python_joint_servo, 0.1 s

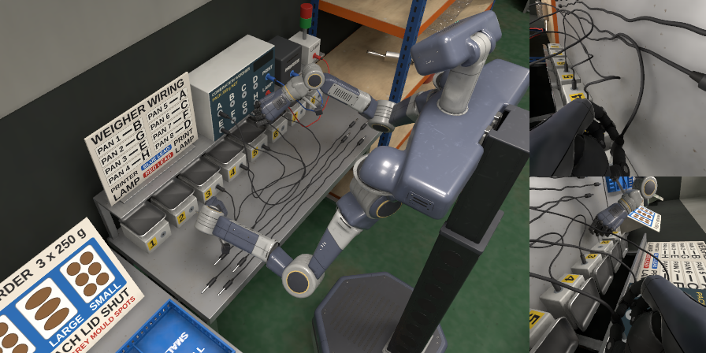R joints 16 49 -43 85 50 -67 -73, 614 -7 224, 69 4 -72, -7 100 0, 3, tips 18 34 107, 19 58 108, 6 45 63, -10 43 56, -22 42 51. L joints 58 39 -56 68 70 -66 -129, 584 318 33, 68 10 -72, 7 98 20, 3, tips 17 -34 106, 18 -59 107, 6 -45 63, -10 -42 56, -22 -42 51. Torso joints 589. Base. Camera -145 917 1236, 42 -53 -74, -79 -62 -1
right.servo_j([0.282, 0.857, -0.745, 1.484, 0.881, -1.161, -1.280])
right.gripper.move(0.003)
right.move_thumb(0.018, 0.034, 0.107)
right.move_index(0.019, 0.058, 0.108)
right.move_middle(0.006, 0.045, 0.063)
right.move_ring(-0.010, 0.043, 0.056)
right.move_little(-0.022, 0.042, 0.051)
left.servo_j([1.020, 0.680, -0.978, 1.190, 1.223, -1.152, -2.243])
left.gripper.move(0.003)
left.move_thumb(0.017, -0.034, 0.106)
left.move_index(0.018, -0.059, 0.107)
left.move_middle(0.006, -0.045, 0.063)
left.move_ring(-0.010, -0.042, 0.056)
left.move_little(-0.022, -0.042, 0.051)
torso.move(0.589)
base.move(0.000, 0.000, 0.000)

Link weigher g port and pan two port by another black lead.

right.servo_j([0.275, 0.863, -0.740, 1.459, 0.887, -1.145, -1.296])
right.gripper.move(0.000)
right.move_thumb(0.019, 0.046, 0.100)
right.move_index(0.021, 0.047, 0.102)
right.move_ring(-0.011, 0.044, 0.055)
right.move_little(-0.021, 0.041, 0.051)
left.servo_j([1.005, 0.689, -0.972, 1.172, 1.229, -1.143, -2.246])
left.gripper.move(0.000)
left.move_thumb(0.018, -0.040, 0.103)
left.move_index(0.019, -0.053, 0.105)
left.move_ring(-0.011, -0.043, 0.056)
left.move_little(-0.021, -0.041, 0.051)
